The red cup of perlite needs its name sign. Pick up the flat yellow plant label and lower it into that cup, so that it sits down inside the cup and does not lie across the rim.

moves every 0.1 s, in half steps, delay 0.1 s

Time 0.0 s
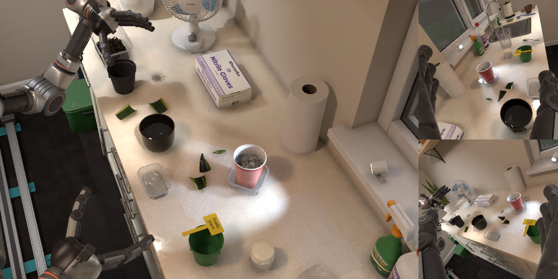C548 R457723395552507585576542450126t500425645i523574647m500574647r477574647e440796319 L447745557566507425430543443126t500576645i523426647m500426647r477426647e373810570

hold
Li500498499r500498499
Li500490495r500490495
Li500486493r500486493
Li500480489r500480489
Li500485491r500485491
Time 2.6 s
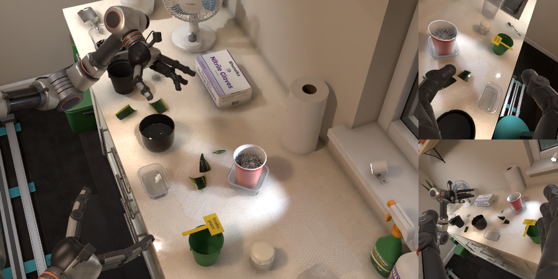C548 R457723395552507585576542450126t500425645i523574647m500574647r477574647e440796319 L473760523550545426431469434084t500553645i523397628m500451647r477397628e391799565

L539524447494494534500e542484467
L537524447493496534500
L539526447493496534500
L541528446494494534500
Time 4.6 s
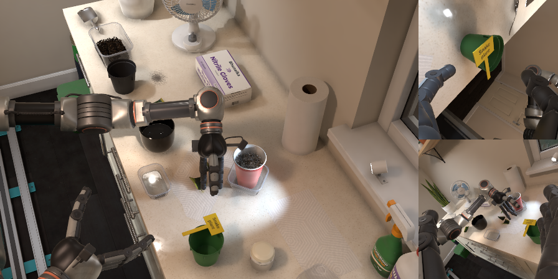C548 R457723395552507585576542450126t500425645i523574647m500574647r477574647e440796319 L506795467504557418503418443083t500552645i523397629m500451647r477397629e423780520

L501502497
L502508487
L501514472
L501522460500498500500
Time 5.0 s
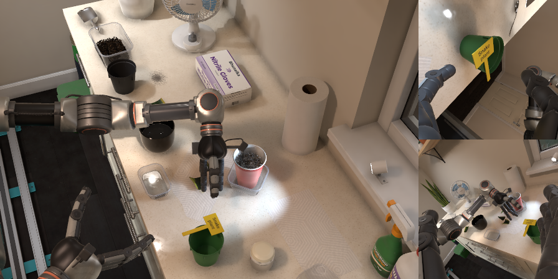C548 R457723395552507585576542450126t500425645i523574647m500574647r477574647e440796319 L506796465504557418503418443083t500552645i523397629m500451647r477397629e423780520

L503524453
L502522455
L502518463
L501514472
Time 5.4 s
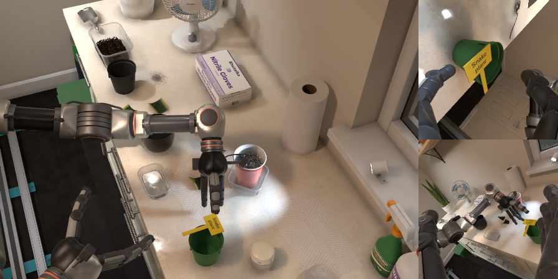C548 R457723395552507585576542450126t500425645i523574647m500574647r477574647e440796319 L507801455505557418504418443083t500552645i523397629m500451647r477397629e423783515

L499510479
L499506490
hold
hold
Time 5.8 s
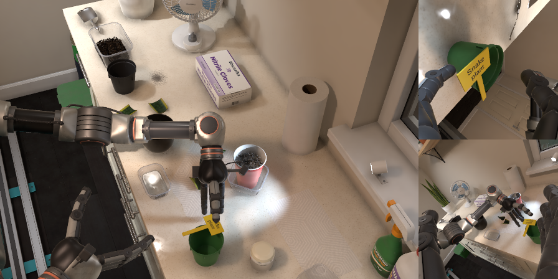C548 R457723395552507585576542450126t500425645i523574647m500574647r477574647e440796319 L507803452505557418504418443083t500552645i523397629m500451647r477397629e423784512

Lt500498500m500503500
Lt500496500m500505500
Lt500496500m500505500
Lt500496500m500505500
Lm500505500
Lt500497500m500505500
Lt500497500m500505500
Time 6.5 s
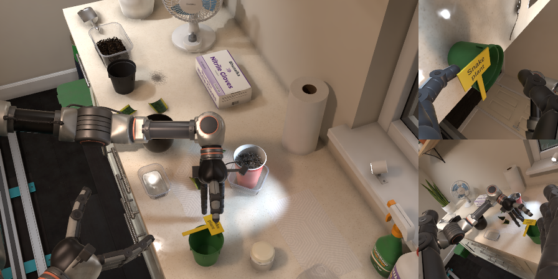C548 R457723395552507585576542450126t500425645i523574647m500574647r477574647e440796319 L507803452505557418504418443072t500547645i523397629m500458647r477397629e423784512

Lt500497500m500505500
Lt500495500m500505500
Lt500495500m500505500
Lt500495500m500505500
Lt500495500m500505500
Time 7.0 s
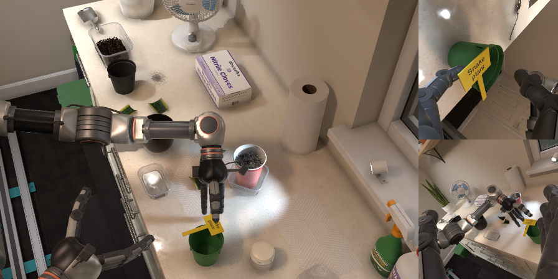C548 R457723395552507585576542450126t500425645i523574647m500574647r477574647e440796319 L507803452505557418504418443059t500542645i523397629m500465647r477397629e423784512

Lt500495500m500505500
Lt500495500m500505500
Lt500495500m500505500
Lt500495500m500505500
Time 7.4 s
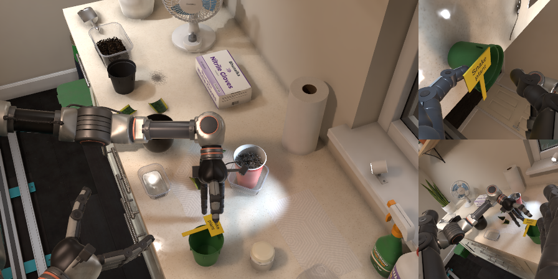C548 R457723395552507585576542450126t500425645i523574647m500574647r477574647e440796319 L507803452505557418504418443049t500537645i523397629m500471647r477397629e423784512

Lt500495500m500505500
Lt500495500m500505500
Lt500495500m500505500
Lt500495500m500505500
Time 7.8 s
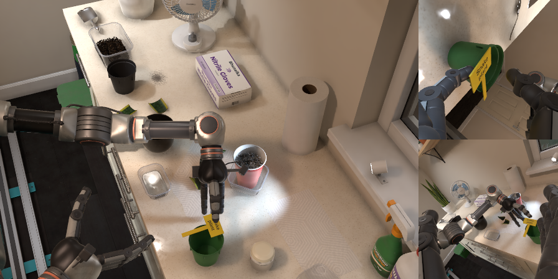C548 R457723395552507585576542450126t500425645i523574647m500574647r477574647e440796319 L507803452505557418504418443038t500532645i523397629m500476647r477397629e423784512

Lt500495500m500505500
Lt500495500m500505500
Lt500495500m500505500
Lt500495500m500505500
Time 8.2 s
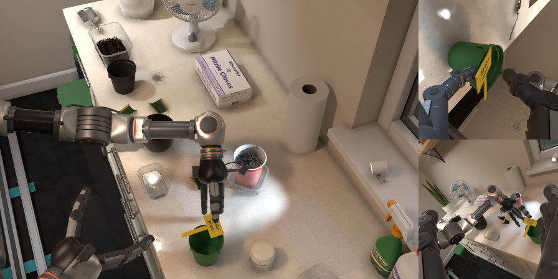C548 R457723395552507585576542450126t500425645i523574647m500574647r477574647e440796319 L507803452505557418504418443026t500526645i523397629m500482647r477397629e423784512

Lt500495500m500505500
Lt500495500m500505500
Lt500495500m500505500
Lt500495500m500505500
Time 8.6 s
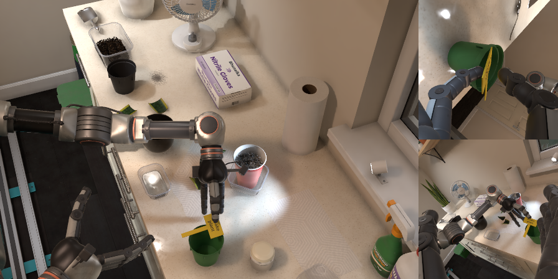C548 R457723395552507585576542450126t500425645i523574647m500574647r477574647e440796319 L507803452505557418504418443015t500521645i523397629m500488647r477397629e423784512

Lt500496500m500506500
Lt500496500m500506500
Lt500496500
Lt500496500
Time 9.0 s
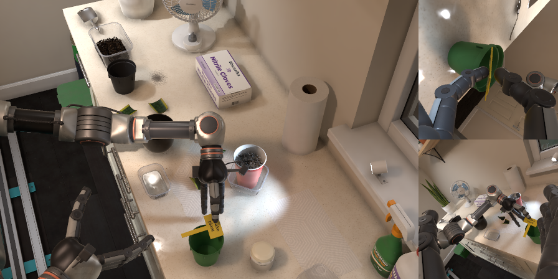C548 R457723395552507585576542450126t500425645i523574647m500574647r477574647e440796319 L507803452505557418504418443004t500516645i523397629m500494647r477397629e423784512

Lt500495500
hold
Lt500499500m500502499
Lt500497498i500502502m500508496r500502502
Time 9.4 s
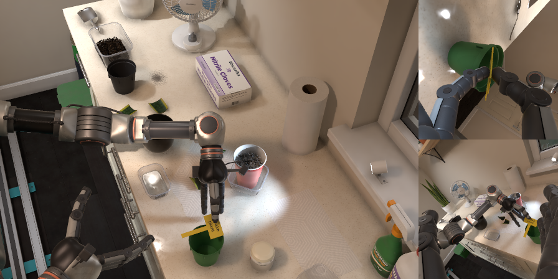C548 R457723395552507585576542450126t500425645i523574647m500574647r477574647e440796319 L507803452505557418504418443000t500512645i523397629m500495647r477397629e423784512

Lt500494497i500506505m500514493r500506505
L502496499499500498500t500490495i500506505m500517491r500506505
L503480501501500497500i500506505r500506505
L502462506503500495500t500491496i500506505m500515492r500506505e501492502
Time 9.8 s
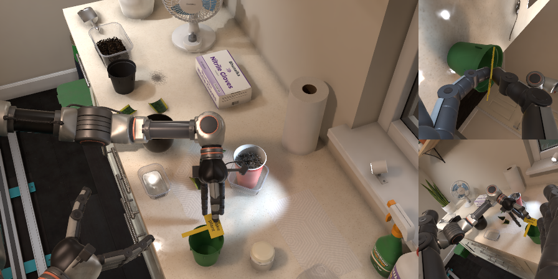C548 R457723395552507585576542450126t500425645i523574647m500574647r477574647e440796319 L507802452505557418503418443000t500512644i523402633m500497646r477402633e423784512

L504444513506500485500i500506505r500506505
L508432523507500477500i500507505r500507505
L510434530509500470500
L511444532510500467500
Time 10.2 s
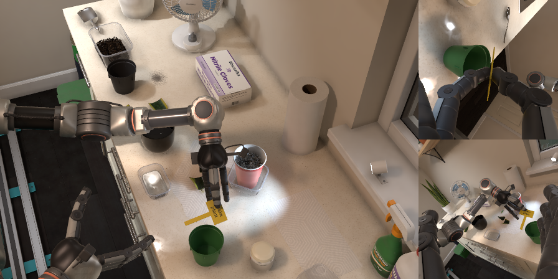C548 R457723395552507585576542450126t500425645i523574647m500574647r477574647e440796319 L509789456513560421492421439000t500512644i523409639m500497646r477409639e423781515

L511454532510500467500i500503502r500503502
L512460530510500467500
L513462532510500467500
L512466534510500467500
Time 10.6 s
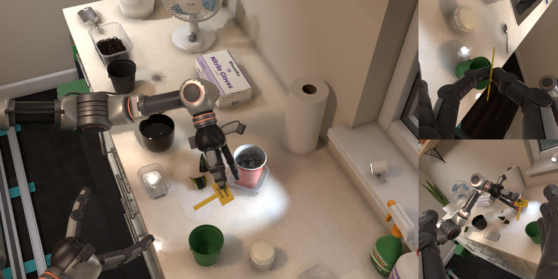C548 R457723395552507585576542450126t500425645i523574647m500574647r477574647e440796319 L512779463529561426473431433000t500512644i523413641m500497646r477413641e422780523

L512468536510500467500
L515470537510500467500
L515472539510500467500
L516476541510500467500
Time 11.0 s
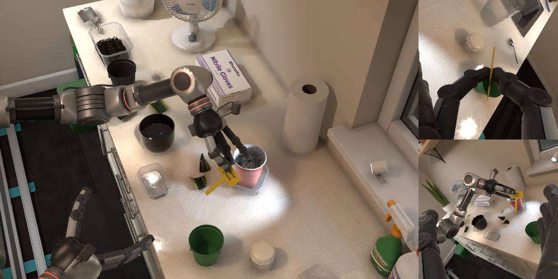C548 R457723395552507585576542450126t500425645i523574647m500574647r477574647e440796319 L515772471544557431457446428000t500512644i523413641m500497646r477413641e420781529

L517480545510500467500e488514521
L518482547510500467500
L520484552510500467500
L521488554510500467500
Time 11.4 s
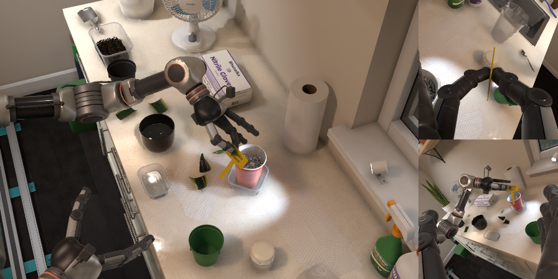C548 R457723395552507585576542450126t500425645i523574647m500574647r477574647e440797319 L519767481558550435445465424000t500512644i523413641m500497646r477413641e418783535

L523490556510500467500
L523494556510500467500
L523500556508498468500
L520504552509498470500
